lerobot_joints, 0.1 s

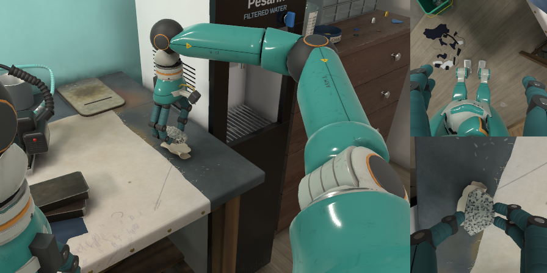R joints -25 97 53 81 -82 91 110, 373 -638 66, -1 -1 -100, 48 88 -1, 40, tips 0 -28 145, 12 29 146, -12 29 146. L joints 141 41 -69 104 -63 97 8, 370 -35 220, 0 0 -100, 0 -100 0, 126, tips 0 75 145, 12 -74 147, -12 -74 147. Torso joints 355. Camera 188 153 580, 11 -83 -55, -99 -14 0
{"right_j1.pos": -25.3, "right_j2.pos": 96.5, "right_j3.pos": 52.6, "right_j4.pos": 81.5, "right_j5.pos": -81.8, "right_j6.pos": 90.7, "right_j7.pos": 109.7, "right_grip.pos": 32, "right_thumb_x.pos": 0.0, "right_thumb_y.pos": -28.2, "right_thumb_z.pos": 145.1, "right_index_x.pos": 11.5, "right_index_y.pos": 29.2, "right_index_z.pos": 146.3, "right_middle_x.pos": -11.5, "right_middle_y.pos": 28.8, "right_middle_z.pos": 146.4, "left_j1.pos": 140.7, "left_j2.pos": 40.9, "left_j3.pos": -69.1, "left_j4.pos": 103.7, "left_j5.pos": -62.6, "left_j6.pos": 97.1, "left_j7.pos": 7.6, "left_grip.pos": 100, "left_thumb_x.pos": 0.0, "left_thumb_y.pos": 75.1, "left_thumb_z.pos": 145.4, "left_index_x.pos": 11.5, "left_index_y.pos": -74.0, "left_index_z.pos": 146.6, "left_middle_x.pos": -11.5, "left_middle_y.pos": -74.0, "left_middle_z.pos": 146.6, "t1.pos": 355.2}

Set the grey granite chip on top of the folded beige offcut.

{"right_j1.pos": -25.2, "right_j2.pos": 96.6, "right_j3.pos": 50.3, "right_j4.pos": 79.4, "right_j5.pos": -81.7, "right_j6.pos": 88.4, "right_j7.pos": 105.4, "right_grip.pos": 20, "right_thumb_x.pos": 0.0, "right_thumb_y.pos": -19.3, "right_thumb_z.pos": 143.0, "right_index_x.pos": 11.5, "right_index_y.pos": 22.0, "right_index_z.pos": 144.7, "right_middle_x.pos": -11.5, "right_middle_y.pos": 21.7, "right_middle_z.pos": 144.7, "left_j1.pos": 140.7, "left_j2.pos": 40.9, "left_j3.pos": -69.1, "left_j4.pos": 103.7, "left_j5.pos": -62.6, "left_j6.pos": 97.1, "left_j7.pos": 7.6, "left_grip.pos": 100, "left_thumb_x.pos": 0.0, "left_thumb_y.pos": 75.1, "left_thumb_z.pos": 145.4, "left_index_x.pos": 11.5, "left_index_y.pos": -74.0, "left_index_z.pos": 146.6, "left_middle_x.pos": -11.5, "left_middle_y.pos": -74.0, "left_middle_z.pos": 146.6, "t1.pos": 355.1}
